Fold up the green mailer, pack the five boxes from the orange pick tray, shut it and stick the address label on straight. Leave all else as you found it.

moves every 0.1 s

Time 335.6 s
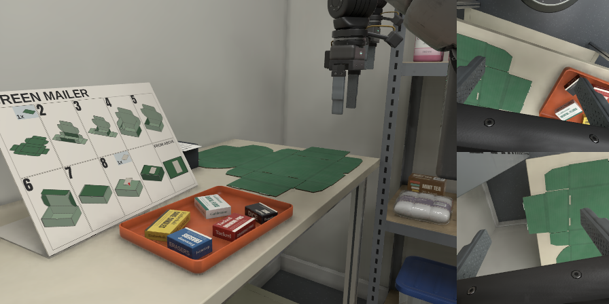C514 R611503549500600500449500414110e598412486 L560523441500600500449500414110e519434397

hold
R500497500 L500498500
R500491500e500492500 L500492500e500492500
R500483500e500483500 L500483500e500483500
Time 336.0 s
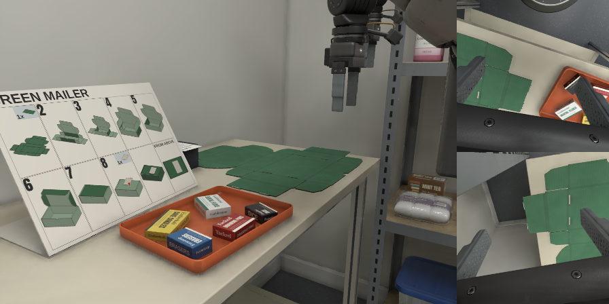C514 R611500549500600500448500414110e599411486 L560520441500600499449500414110e519433397

R500476499e500477499 L500476499e500477499
R500474499e501477498 L500474499e501476498
R500474500e501477499 L500474500e501476498
R500477500e501478500 L500477500e501477500
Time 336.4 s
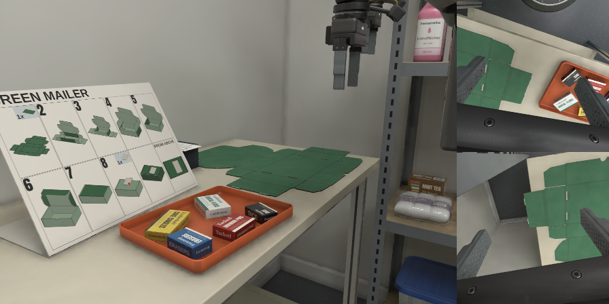C514 R611489549500600500448500414110e599402485 L560509441500600500449500414110e519423396

R500479500e500479500 L500479500e500479500
R500480500e500479500 L500479500e500479501
R500480500e500479500 L500479500e500479501
R500481499e499479501 L500481499e499480501
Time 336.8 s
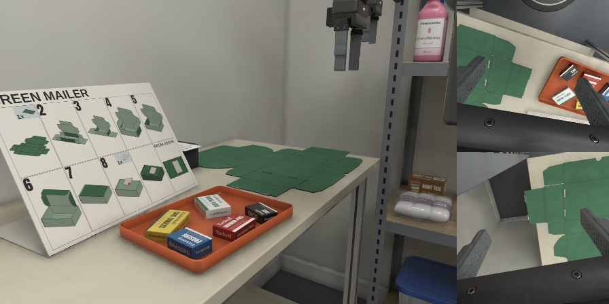C514 R611482549500600500449500414110e599393485 L560502441500600499449500414110e519414396

R500486499e497482503 L500487499e498484503
hold
R500499501 L500499501
hold
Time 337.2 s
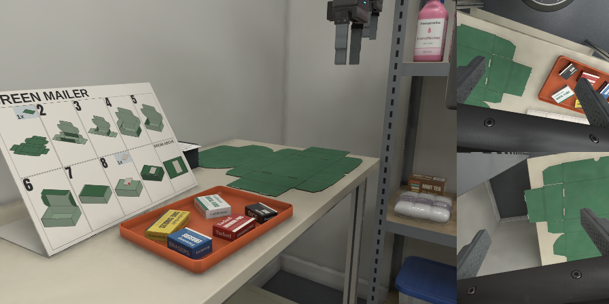C514 R611478549500600500449500414110e598388486 L560499441500600499449500414110e519410397

hold
hold
L496500496500489500460
L490500494500476500460
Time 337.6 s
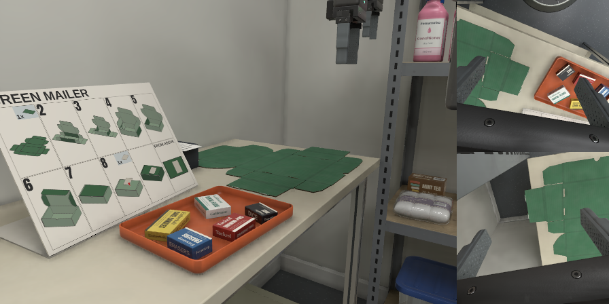C514 R611478549500600500449500414110e598388486 L559499440500600499458500409110e518410396

L485500492500464500460
L482500490500456500460
L480501488500452500460
L480501488500452500460
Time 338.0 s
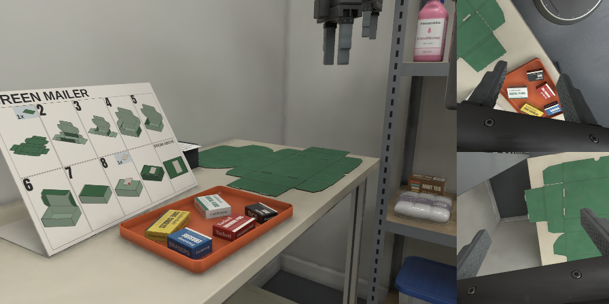C514 R611478549500600500449500414110e598388486 L551499436500600499520499402055e512413392

L480500489500451500460e491496482
L481500489500451500460e495491480
L481500489500451501467e493495482
L481500489500451500500e488503484
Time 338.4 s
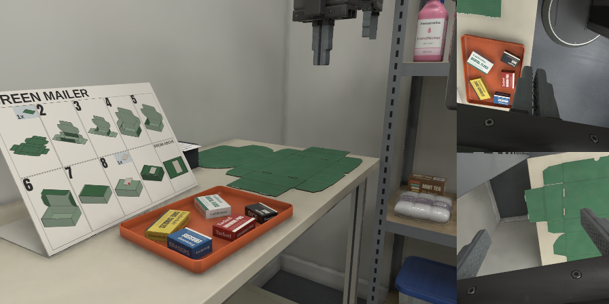C514 R611478549500600500449500414110e598388486 L543499432500600500579500439000e508412384

L480501489500452500500e487505484
L480501489500451500500e488505484
L480501489500451500500e491502483
L481500489500451500500e496494481
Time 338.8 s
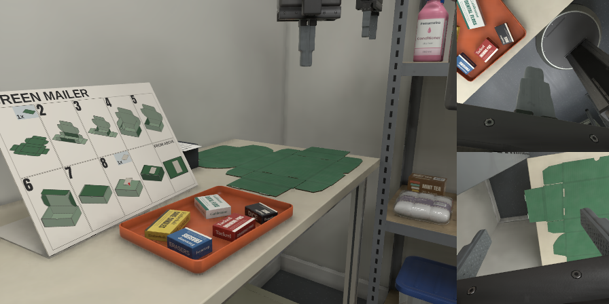C514 R611478549500600500449500414110e598388486 L534500427501600500600499506000e503413377

L481500489500451501500e496494481
L481500489500451501500e493500483
L480500489500451500500e491505483
L480501489500452500500e491505483
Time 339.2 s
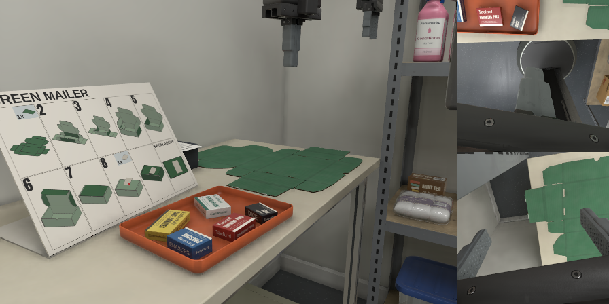C514 R611478549500600500448500414110e598388486 L526500423500600500572500570000e500413369

L480501489500452500500e493502484
L481500489500451500500e498495483
L481500489500450500500e499496483
L481500489500451500500e496501483
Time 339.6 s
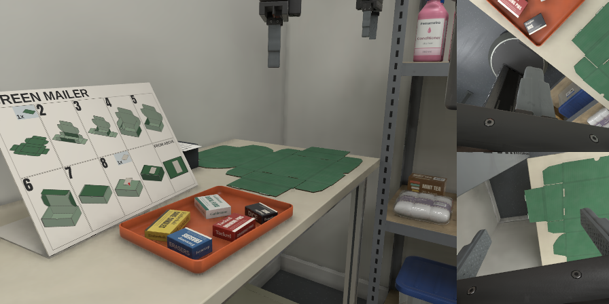C514 R611478549500600500449500414110e598388486 L518500418500600500508500600000e498413362

L481500489500451500500e493505484
L480501488500452500500e493506485
L480501488500452500500e499498485
L482501490500454500500e502495486
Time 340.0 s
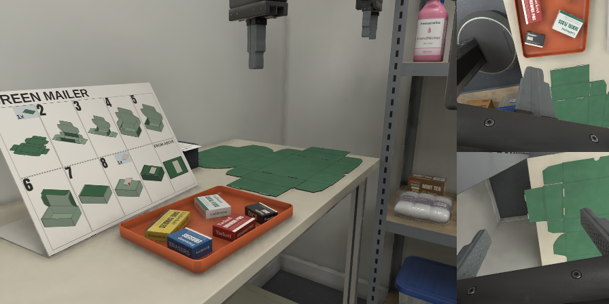C514 R611478549500600500449500414110e598388486 L509500414500600500442500581000e496414356

L485500492500460500500e500498489
L489500493500469500500
L493500496500482501500
hold
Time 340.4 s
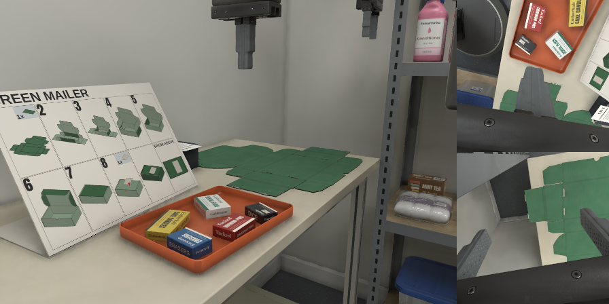C514 R611478549500600500449500414110e598388486 L505501411500600500416500554000e495414352

hold
hold
hold
hold
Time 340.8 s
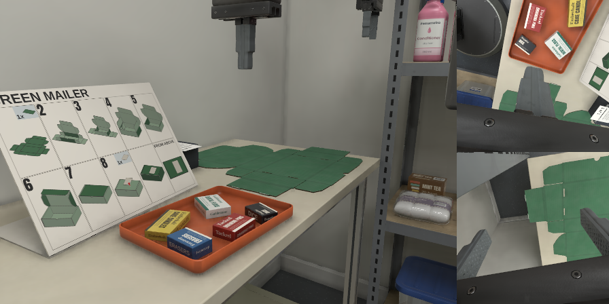C514 R611478549500600500449500414110e598388486 L505500411499600500416500554000e495414352

B500500502
B500500509
B500500520
R499500499 B500500531
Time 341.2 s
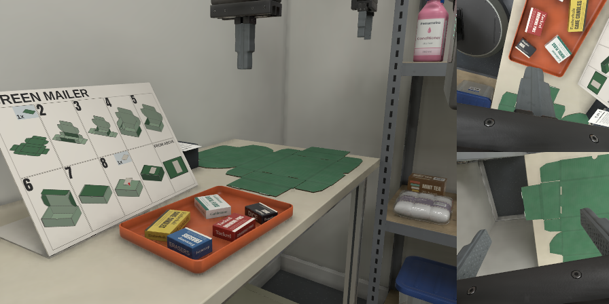C514 R605478549500600500452500412110e596388486 L505500407499600500414500551000e496414349

R498499498 L499500498 B500500540
L499500497 B500500548
B500500557
B500500565
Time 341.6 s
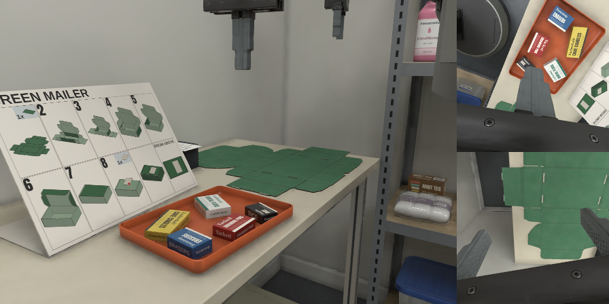C514 R585478545500600500463500407110e583388481 L504500392500600500408500540000e504414332

R499500499 B500500570
L500500499 B500500575
B500500578
B500500582
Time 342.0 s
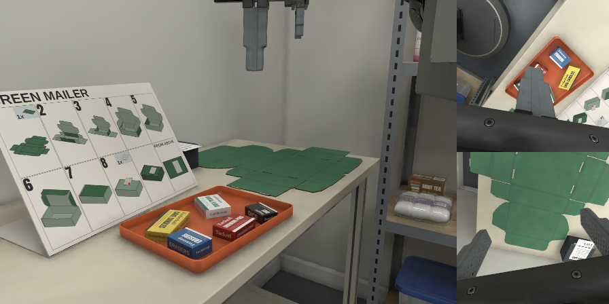C514 R547478531500600500488500401110e564388470 L507501362500600500401500516000e519414307

B500500581
B500500581
L501499500 B500500579
B500500578
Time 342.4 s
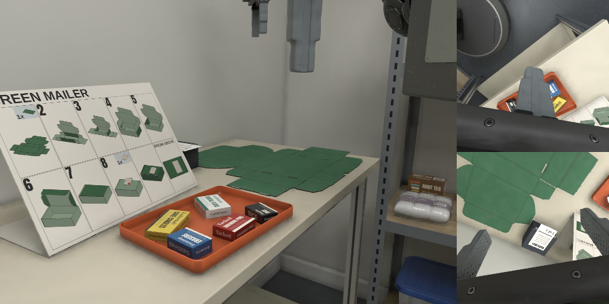C514 R517478510500600500511500401110e547388454 L517500336500600500400500492000e542414285

B500500573
B500500568
B500500561
B500500552
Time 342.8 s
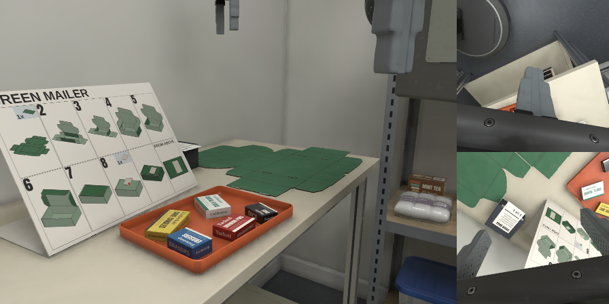C514 R496478487500600500530500405110e536388438 L530500317500600500404500473000e566414271

R501500502 L500500502 B500500543
B500500534
B500500525
R500500501 B500500514
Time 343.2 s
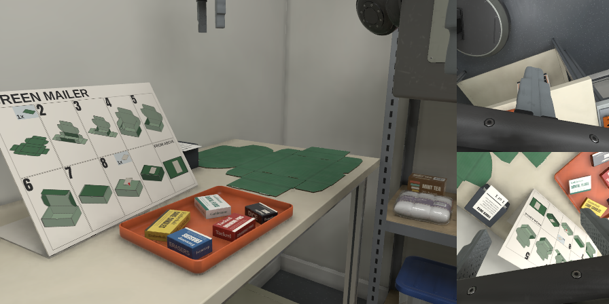C514 R488478475500600500539500408110e531388429 L537500309500600500407500464000e578414266

R501500502 L499499501 B502500505
B512500500
L499500501 B526500499
B541500500
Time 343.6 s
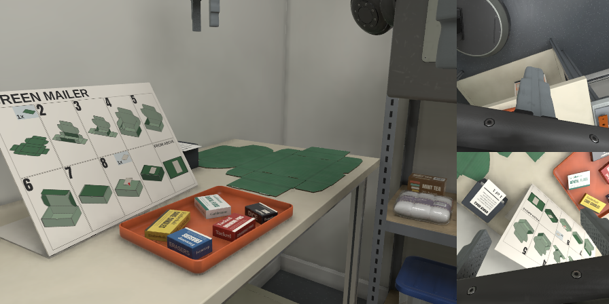C514 R485478474499600500539500408110e526388426 L534499308499600499407499464000e575414264

L494503497501500499500 B552500500
L494503496 B557500500
B558500499
B554500499
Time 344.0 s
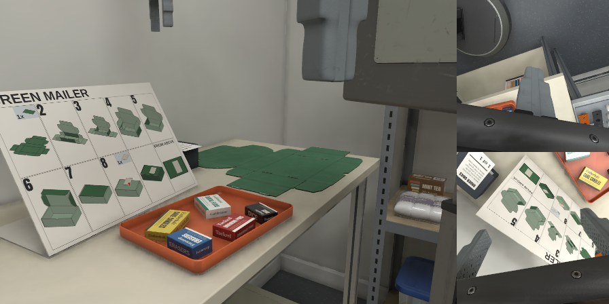C514 R458478462500600500539500408110e505388417 L508501296500600500407500464000e554414255

B544500500
B533500500
B517500500
B505500496
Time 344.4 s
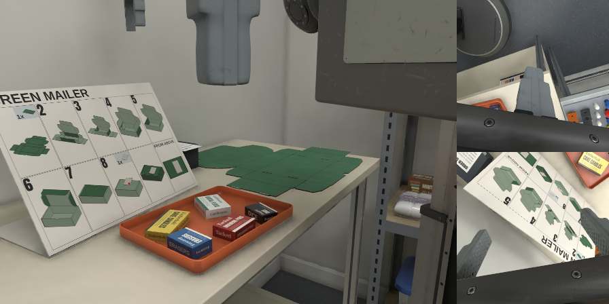C514 R447479458500600500539500408110e492388411 L497501292500600500407500464000e540414249

B499500486
B499500472
R501500503 L500499503 B500500459
B500500447
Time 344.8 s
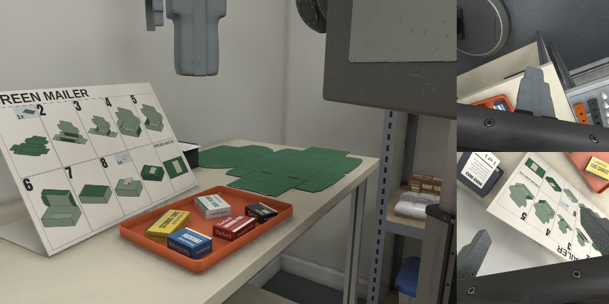C514 R456478468500600500532500405110e495388418 L493500299499600500404499471000e532414252

R497502501 B500500438
L499500501 B500500432
R503499502 B500500425
B500500422
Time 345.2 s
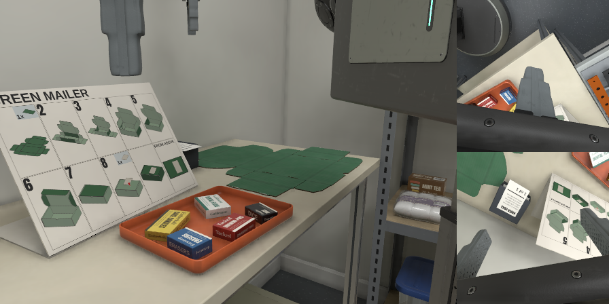C514 R476478492500600500513500401110e505388434 L479500318500600500400500490000e508414265

B500500422
R500500500 B500500425
B500500429
B500500437
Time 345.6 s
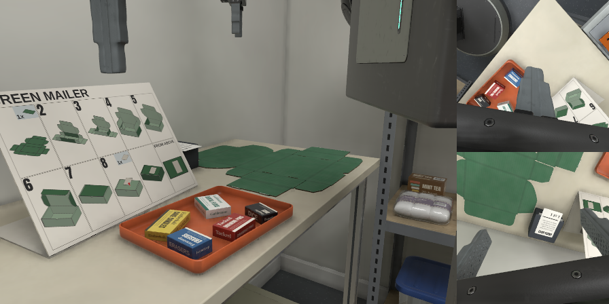C514 R508478515500600500489500401110e521388450 L468500345500600500401500515000e486414284

B500500445
R500499499 B500500456
B500500468
R498500498 B500500482
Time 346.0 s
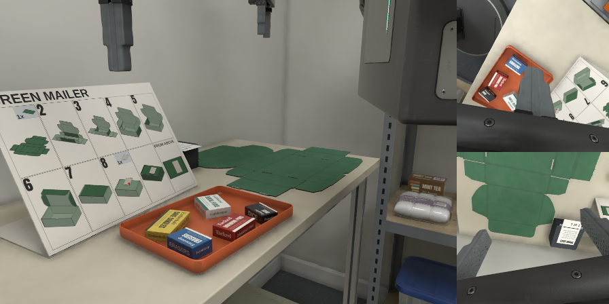C514 R525478523500600500477500403110e531388458 L466500359500600500404500527000e475414298

L499500498
R498499498 L500500497
hold
hold
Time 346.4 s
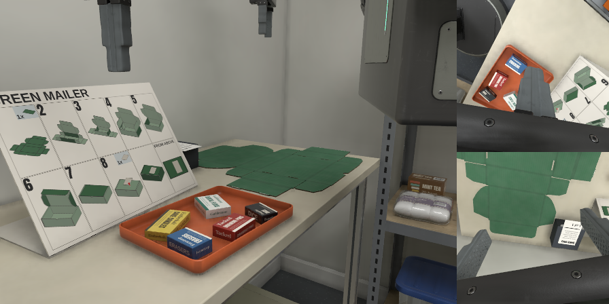C514 R525478522500600500476500403110e532388458 L466500359500600500404500527000e474414299

hold
hold
hold
R500500499
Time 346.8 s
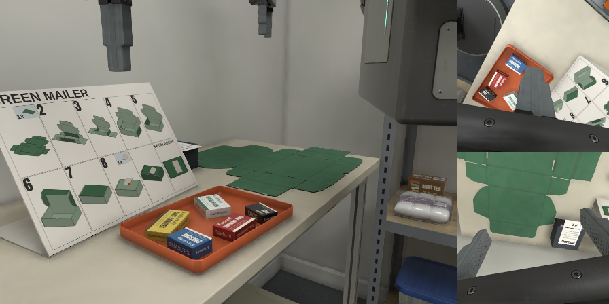C514 R525478522500600500476500403110e532388458 L466500359500600500404500527000e474414299

hold
hold
R500499502501495501500
R499498504501489500500
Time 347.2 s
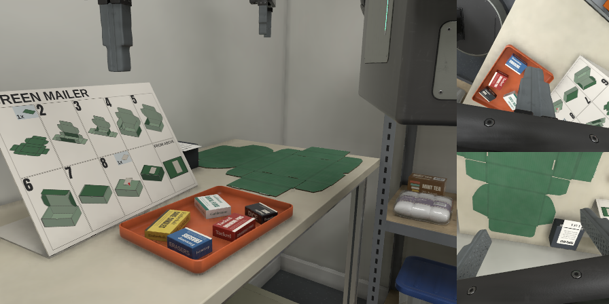C514 R525478522499600501479500402110e532388458 L466500359500600500404500527000e474414299

R501496506499483493500
R503495506497481484500
R506496506495483473500
R508495505494485464500
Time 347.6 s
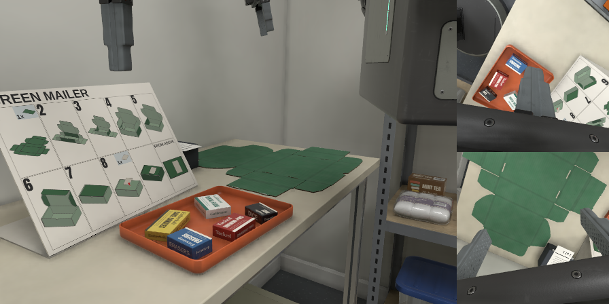C514 R527476525527596498506496400110e524394459 L466500359500600500404500527000e474414299

R509494505494488460500
R510492504495491459500
R511491503497494458500
R510490502500497459500
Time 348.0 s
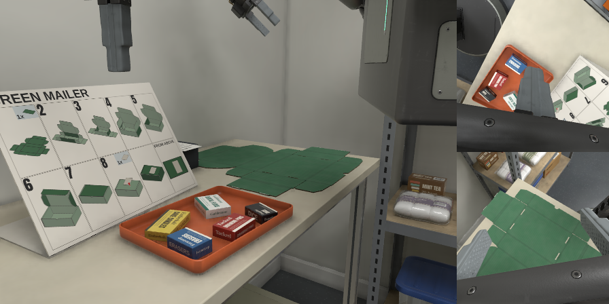C514 R531472527576565498512483402110e505413459 L466500359500600500404500527000e474414299

R509489502502499458500
R508487501503499459500
R505484501504499459500
R502481500506499458500
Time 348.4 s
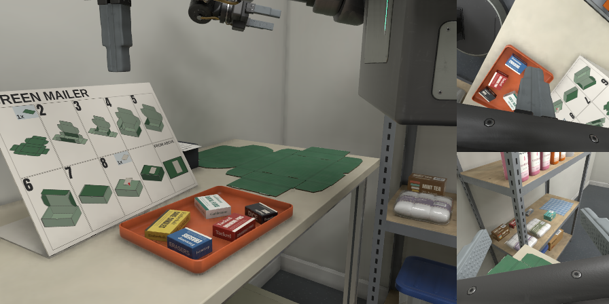C514 R534466527599512500502483402110e488450454 L466500359500600500404500527000e474414299

R498480499507498460500
R495479498507497461500
R493477497508496463500
R491476497508494463500e551617533
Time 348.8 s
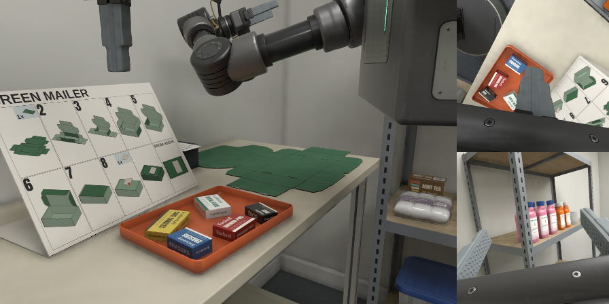C514 R532457526591459503500492400110e493499457 L466500359500600500404500527000e474414299

R488474497508492465500e565601541
R485473496508489468500
R481473491509490472500
R476475482513493473500
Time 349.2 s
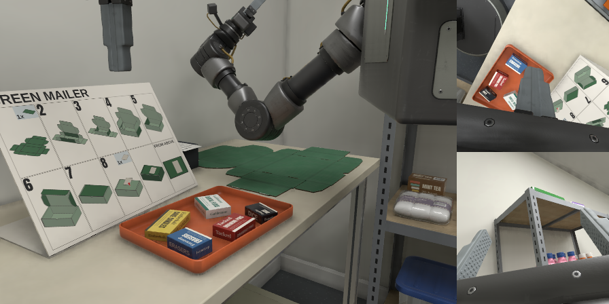C514 R526448525569428507510500401110e518532472 L466500359500600500404500527000e474414299

R469480469519497472500
R463486458525501472500
R457494447531504474500
R454502439535505477500
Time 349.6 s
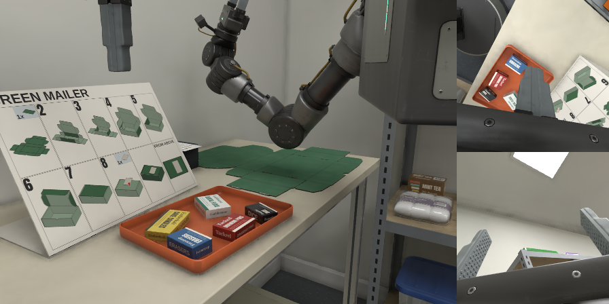C514 R508442505532409474515532407110e541539490 L466500359500600500404500527000e474414299

R451509432538505478500
R452513430540504480500
R454518431540504482500
R455522431541503484500
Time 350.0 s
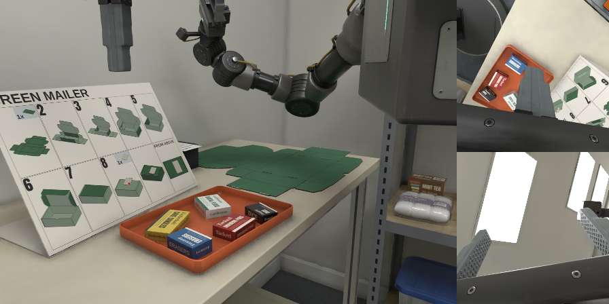C514 R488449477507431428525571435110e554520516 L466500359500600500404500527000e474414299

R458525435541504485500
R461525440539505487500
R463525444537507489500
R464526444538507492500
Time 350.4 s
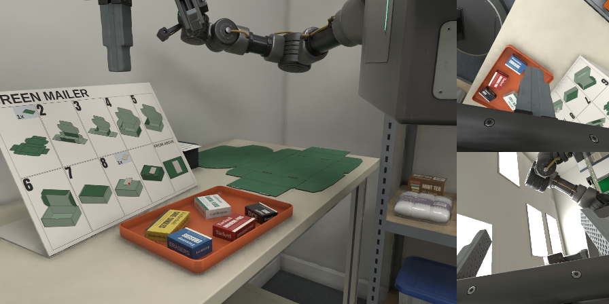C514 R472459452494477403537590476110e549490529 L466500359500600500404500527000e474414299

R466527445539507494500
R471527450539508496500
R476525457538508498500
R484522467534506501500
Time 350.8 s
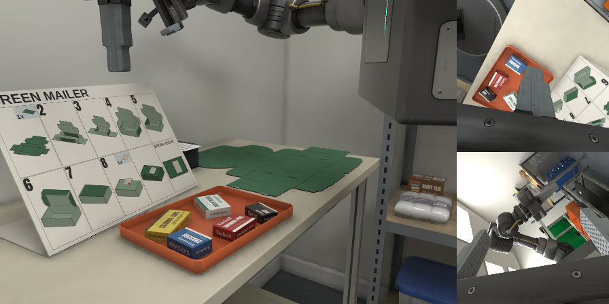C514 R460470433485528405541589520110e534466524 L466500359500600500404500527000e474414299

R491518476529504504500
R497515484525500508500
R501514488523494510500
R503513492525488510500e483459476
